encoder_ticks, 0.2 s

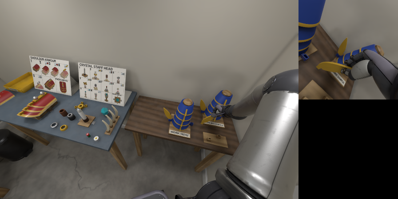R joints 142 39 -38 99 -64 17 42, 417 -519 181, 4 -3 -100, 89 -45 5, 0, tips 13 32 104, 19 44 105, 5 44 105, -8 36 46. Torso joints 832. Base. Head -15 46. Camera 128 -24 746, 67 -18 -72, -26 -97 0
3669,2490,1611,3173,1325,2238,2521,0,13,32,104,19,44,105,5,44,105,-8,36,46,832,0,0,2048,1877,2571

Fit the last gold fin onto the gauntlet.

3611,2412,1644,3199,1444,2270,2486,0,17,69,79,15,26,95,3,23,91,-8,36,46,832,0,0,2048,1877,2571
